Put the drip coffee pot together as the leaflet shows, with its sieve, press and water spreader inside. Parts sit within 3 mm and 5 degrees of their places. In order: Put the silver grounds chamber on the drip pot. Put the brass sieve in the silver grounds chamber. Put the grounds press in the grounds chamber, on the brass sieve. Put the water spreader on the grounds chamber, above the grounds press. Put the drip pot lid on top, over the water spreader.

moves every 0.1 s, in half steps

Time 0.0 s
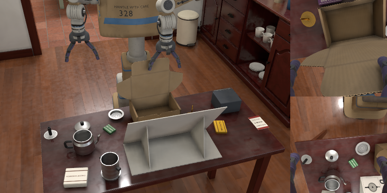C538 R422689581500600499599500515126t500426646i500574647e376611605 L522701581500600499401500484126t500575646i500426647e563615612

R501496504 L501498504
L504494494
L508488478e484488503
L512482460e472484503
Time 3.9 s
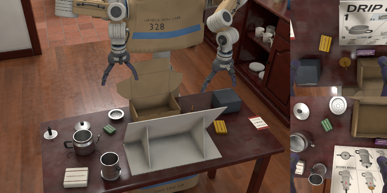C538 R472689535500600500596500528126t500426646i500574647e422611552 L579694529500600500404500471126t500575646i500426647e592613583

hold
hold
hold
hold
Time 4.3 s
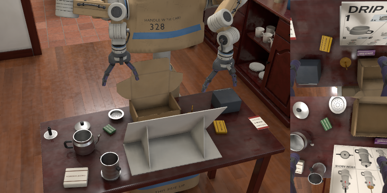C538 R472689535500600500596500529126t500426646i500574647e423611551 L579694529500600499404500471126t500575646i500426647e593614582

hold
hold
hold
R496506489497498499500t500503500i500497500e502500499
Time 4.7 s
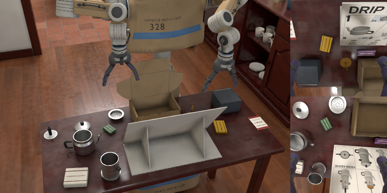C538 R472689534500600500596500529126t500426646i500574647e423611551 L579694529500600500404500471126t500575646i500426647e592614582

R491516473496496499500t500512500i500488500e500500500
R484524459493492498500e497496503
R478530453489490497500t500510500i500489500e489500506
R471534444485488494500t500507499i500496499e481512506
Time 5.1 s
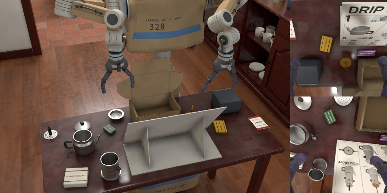C538 R469695526501600495594500533107t500438646i500561647e422611552 L579694529500600499404500471126t500575646i500426647e592614582

R465540440483484493500t500506500i500496500e472528505
R464544436480482492500i500496500e468536504
R466546436480482492500t500498501i500493501e466544505
R467544433480482490500t500508502i500478501e466556505
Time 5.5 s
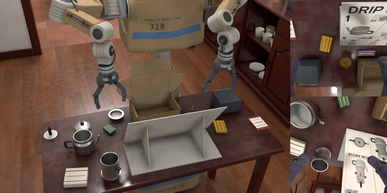C538 R462705512508598485589499545097t500443646i500556647e416618553 L579694529500600499404500471126t500575646i500426647e593614582

R468544430480482490500t500501500i500496500
R470546430480482490500t500513500i500484500
R473550427480482490500t500497499i500511499
R483550425484486491500t500497499
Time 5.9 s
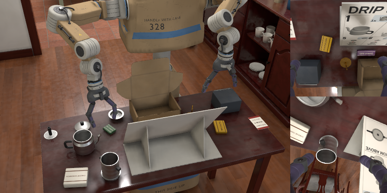C538 R456715496518595474582499557076t500451647i500543648e411628553 L579694529500600499404500471126t500575646i500426647e593614582

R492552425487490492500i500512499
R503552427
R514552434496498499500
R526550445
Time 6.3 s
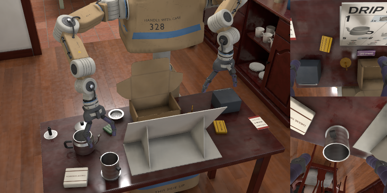C538 R455727480523593471579499561094t500444646i500555647e421636546 L579694529500600499404500471126t500575646i500426647e593614582

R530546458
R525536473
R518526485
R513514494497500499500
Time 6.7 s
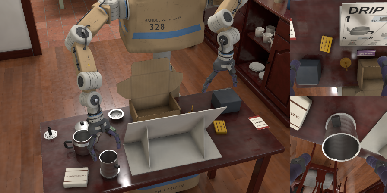C538 R460736472523593471579500561094t500444646i500555647e432643542 L579694528500600499404500471126t500575646i500426647e593613582

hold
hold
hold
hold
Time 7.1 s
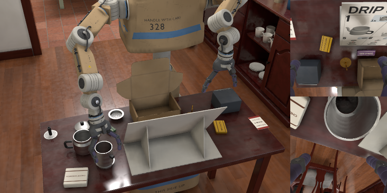C538 R461737472523593470579500561094t500444646i500555647e432644541 L579694529500600499404500471126t500575646i500426647e593613582

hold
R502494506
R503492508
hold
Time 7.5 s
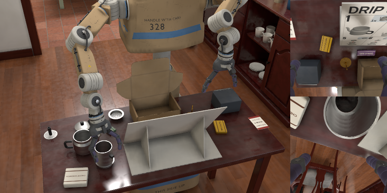C538 R461736472523593470579500561094t500444646i500555647e432644542 L579694529500600500404500471126t500575646i500426647e593614582

hold
R500494506
R493492517
R486490532
R478490547
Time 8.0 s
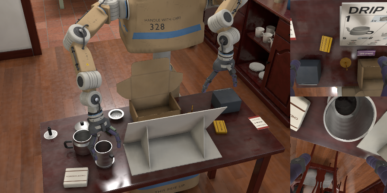C538 R460736474523592470579500561094t500444646i500555647e427642543 L579694528500600500404500471126t500575646i500426647e593614582

R475492557
R475496559
R478500554
R484502539
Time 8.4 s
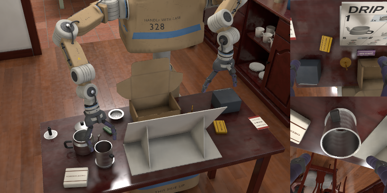C538 R454735486523592470579500561094t500444646i500555647e415640549 L579694529500600500404500471126t500575646i500426647e593614582

R489504529
R496504518
hold
hold
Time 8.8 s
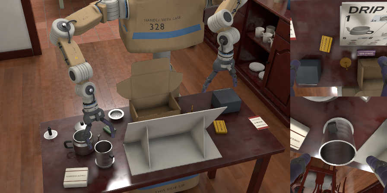C538 R452737490523592470579500561094t500444646i500555647e412641551 L579694529500600500404500471126t500575646i500426647e593614582

hold
R501498502
R502502499
R502504499
R502506499
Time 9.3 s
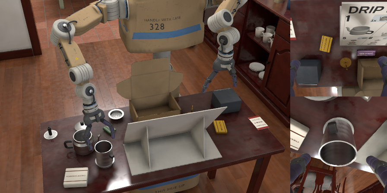C538 R452737489523593470579500561094t500444646i500555647e413641551 L579694529500600499404500471126t500575646i500426647e593614582

R502508499
R502508499
R502506499
R504504501
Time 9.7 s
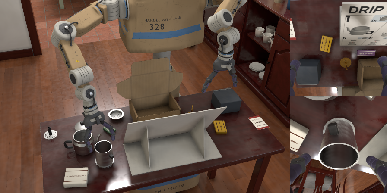C538 R452740489523593470579500561094t500444646i500555647e414643550 L579694529500600499404500471126t500575646i500426647e593614582

R504504501
R504504501
R504506499
R504506499
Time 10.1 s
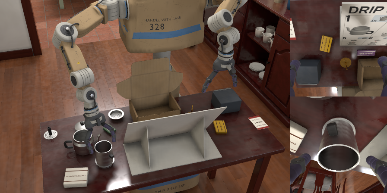C538 R453742488523593470579500561094t500444646i500555647e416644549 L579694529500600499404500471126t500575646i500426647e593614582

R504506501
R504506501
hold
R503498501
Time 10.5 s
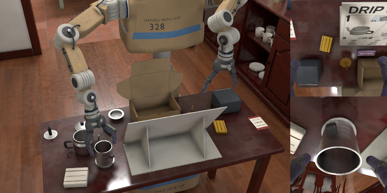C538 R454744487523593470579500561094t500444646i500555647e417645549 L579694529500600499404500471126t500575646i500426647e593614582

hold
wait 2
Rt500508500i500496500
R501498502
Rt500506500i500496500
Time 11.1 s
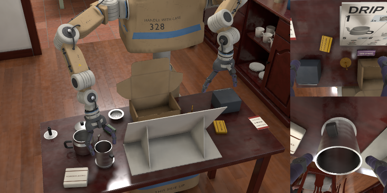C538 R454744487523593470579500561086t500450646i500553647e417645549 L579694529500600499404500471126t500575646i500426647e593614582

Rt500501500i500495500
hold
Rt500495500i500495500
Ri500495500
Ri500495500
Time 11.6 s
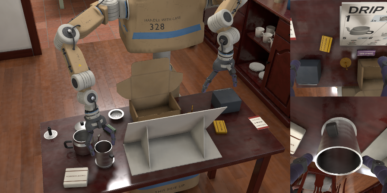C538 R454744487523593470579500561082t500447646i500546647e417645549 L579694529500600499404500471126t500575646i500426647e593614582

Ri500495500
Ri500495500
Ri500495500
Rt500506500
Rt500511500i500491499
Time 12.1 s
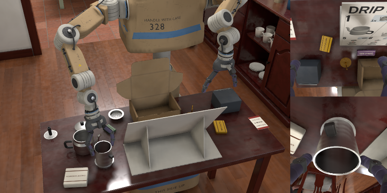C538 R454744487523593470579500561077t500448646i500541647e417645549 L579694529500600499404500471126t500575646i500426647e593614582

Rt500515500i500485498
Rt500512499i500484497
Rt500514499i500481497
Ri500480497
Rt500514499
R501484504
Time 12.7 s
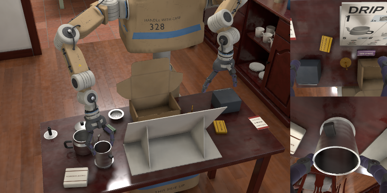C538 R454744487523593470579500561068t500454646i500539646e417645549 L579694529500600499404500471126t500575646i500426647e593614582

R501468504
R498446501500496500500
R496430499500488500500
R482422498500474500500
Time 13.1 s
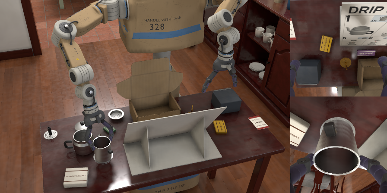C538 R453735487524592471577500564068t500454646i500539647e414640550 L579694529500600500404500471126t500575646i500426647e593614582

R467418496500458500500
R449422498500446500500
R437432502501440502500e511478494
R429446507501438502500e524488484
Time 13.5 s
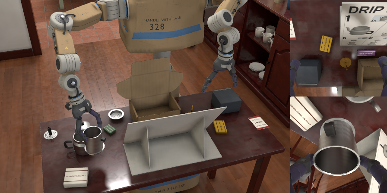C538 R443719486533593481549500587068t500454646i500539647e412633552 L579694529500600499404500471126t500575646i500426647e593614582

R427464514502442499500e543500471
R432482518500448500500e549512464
R437498521498456501500
R456512519499468503500
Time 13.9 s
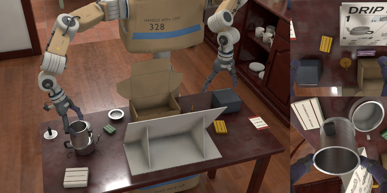C538 R428716489538592495514500599068t500454646i500539647e419634547 L579694528500600499404500471126t500575646i500426647e593614582

R472520516501478502500
R489516512501488502500
hold
hold
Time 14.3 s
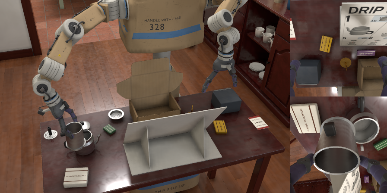C538 R424719491538593499503500600068t500454646i500539647e422638545 L579694528500600499404500471126t500575646i500426647e593614582

R502496506
hold
R503496508
R504496518
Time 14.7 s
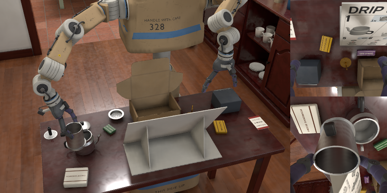C538 R424720491538593499503500600068t500454646i500539647e422638545 L579694529500600499404500471126t500575646i500426647e593614582

R508496531e479496511
R511496545499502498500
R510496556
R510496560
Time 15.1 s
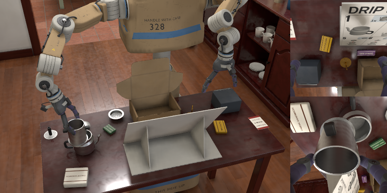C538 R425720498538592498504500600068t500454646i500539647e411635552 L579694529500600500404500471126t500575646i500426647e593614582

R511498558500502500500
R510502549
R508504535502502499500
R506502523
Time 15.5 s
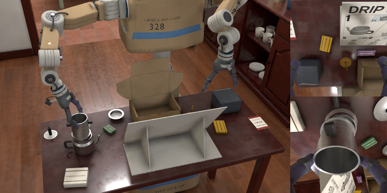C538 R427721508538593498505500600068t500454646i500539647e401636562 L579694529500600500404500471126t500575646i500426647e593614582

hold
hold
hold
R501500504
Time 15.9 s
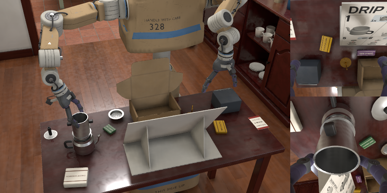C538 R427721509538592498505500600068t500454646i500539647e400636562 L579694529500600500404500471126t500575646i500426647e593614582

R501502502
R501504502
R503504501
R503506503498502501500
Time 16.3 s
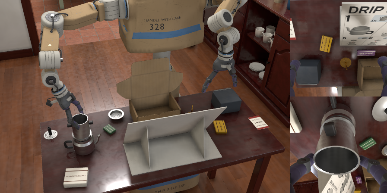C538 R427723509538592499505499600068t500454646i500539647e401637562 L579694529500600499404500471126t500575646i500426647e593614582

R501506504
R499504504
R501504504
R503504503
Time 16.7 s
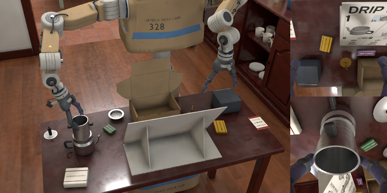C538 R427725509538593498506500600068t500454646i500539647e401638562 L579694529500600499404500471126t500575646i500426647e593614582

R503504503
R503502503
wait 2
R501498504t500513499i500482497
Rt500506500i500492499
Rt500499500i500501500
Rt500497500i500503500
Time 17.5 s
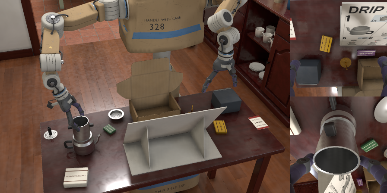C538 R427726509538592498506500600071t500453646i500540646e401638562 L579694529500600499404500471126t500575646i500426647e593614582

Rt500495500i500504500
Rt500488500i500515500
Rt500491500i500514500
Rt500497500i500510500
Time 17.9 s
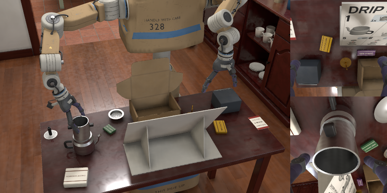C538 R427727509538593498506500600091t500443646i500551647e401638562 L579694529500600500404500471126t500575646i500426647e593614582

hold
hold
hold
R501484504
R501468504
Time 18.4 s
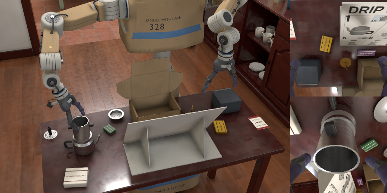C538 R427725509538593497506500600092t500445646i500554647e401638562 L579694529500600500404500471126t500575646i500426647e593614582

R513458508500498500500
R530454513500496500500
R556464523501494502500
R584482535501490502500
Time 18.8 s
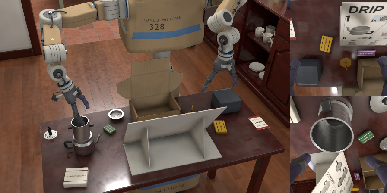C538 R436718512537593498503501600092t500445646i500554647e399635564 L579694529500600500404500471126t500575646i500426647e593614582

R599494543501488504500
R604498545501488502500
R604502545501486502500
R606506545501484502500
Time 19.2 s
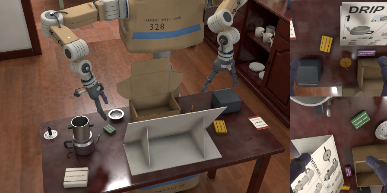C538 R454718520535594501495500600092t500445646i500554647e401636562 L579694529500600500404500471126t500575646i500426647e593614582

R603506543501484502500e543496458
R606506545501484502500e549494452
R604508545499482503500
R606510545499482503500
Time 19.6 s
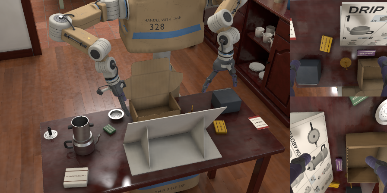C538 R479721530531595506481500598092t500445646i500554647e412635552 L579694529500600499404500471126t500575646i500426647e593614582

R603510543499482504500
R607510542499482504500
R605508543499482503500
R603508543499482503500e604500463
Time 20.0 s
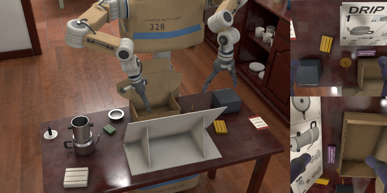C538 R501723539527596509468500595092t500445646i500554647e431637542 L579694529500600500404500471126t500575646i500426647e592614582

R601510544499482503500
R603514543497482503500
R599518545497482503500
R601518544499482503500
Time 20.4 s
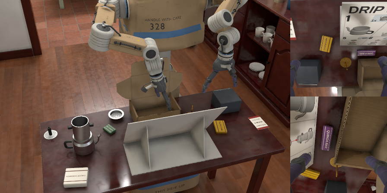C538 R520727547524597511457500590092t500445646i500554647e455638537 L579694529500600500404500471126t500575646i500426647e592613582

R601518542499484503500
R601518544497484503500
R597520545497484503500
R591522545496486501500
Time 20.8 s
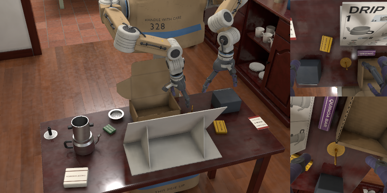C538 R544732557519597514445499583092t500445646i500554647e479642541 L579694529500600499404500471126t500575646i500426647e592613582

R581526540496488501500
R566528535496490501500
R544530525497492499500
R525532519497492499500
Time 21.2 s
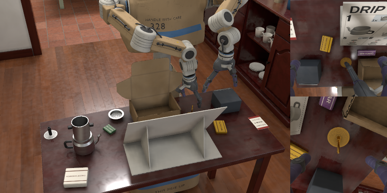C538 R557739563517598514439500579092t500445646i500554647e496647550 L579694529500600499404500471126t500575646i500426647e592613582

R510522511
hold
hold
hold
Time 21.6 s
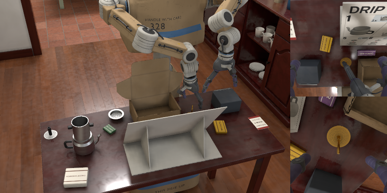C538 R557741564517598513438500578092t500445646i500554647e498649552 L579694529500600499404500471126t500575646i500426647e592613582

hold
R498498501
R496498499
hold
R496498499
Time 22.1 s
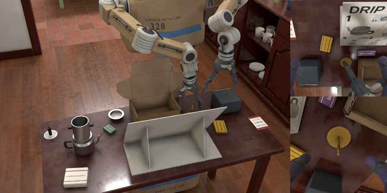C538 R557741564517598513438500578092t500445646i500554647e497649551 L579694529500600499404500471126t500575646i500426647e592613582

hold
hold
R499498503t500508500i500493500
R501502504t500513500i500488500
R501506504
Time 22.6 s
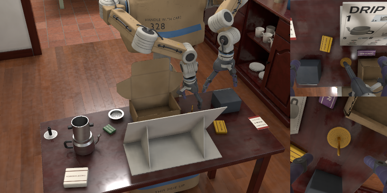C538 R557742564517598513438500578081t500452646i500549647e497649552 L579694529500600499404500471126t500575646i500426647e592613582

R501508504i500488500
R499508504t500503500i500488500
R499508504t500503500i500488500
R501508502t500505500i500488500
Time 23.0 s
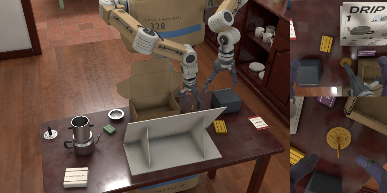C538 R558744564517598513438500578060t500459646i500535647e498650552 L579694529500600499404500471126t500575646i500426647e592613582

R501508502t500511500i500488500
R501508504t500512500i500488500
R501508504t500512500i500494500
R499508504t500509500
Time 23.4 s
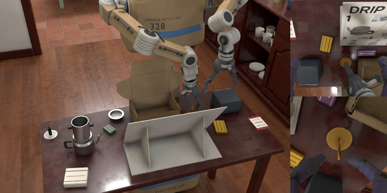C538 R558746564517598513438500578035t500471646i500522647e499652553 L579694529500600499404500471126t500575646i500426647e592613582

R499508504t500505499i500493498
R501508502t500506500i500498500
R501506502t500504498i500493498
R499504503t500508498i500489497
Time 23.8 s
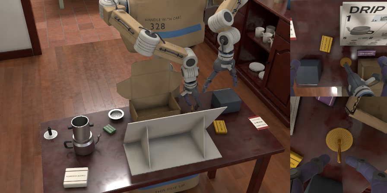C538 R559748564517598513438500578025t500478646i500519646e500654554 L579694529500600499404500471126t500575646i500426647e592613582

Rt500501500i500501500
hold
R499498503i500507502
hold
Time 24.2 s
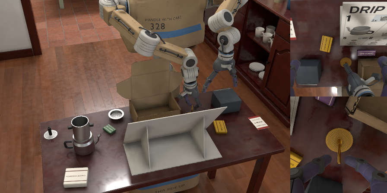C538 R559749564517598513438500578022t500480646i500518646e500654554 L579694529500600499404500471126t500575646i500426647e592613582

Rt500504501i500497501
R499496503t500504500
R499494504t500505500i500495500
Rt500506500i500494500
